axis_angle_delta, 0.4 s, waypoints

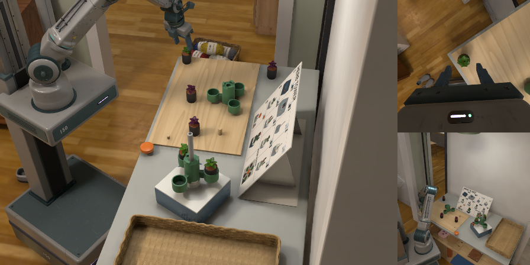R 231 548 110, 1 25 -97, 100 -4 0, 60. Camera 1448 -886 1399, -45 56 -69, 80 60 -3

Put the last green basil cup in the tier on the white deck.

position: 0.0 1.6 -5.7; rotation: 0.95 -0.31 0.00 0.5
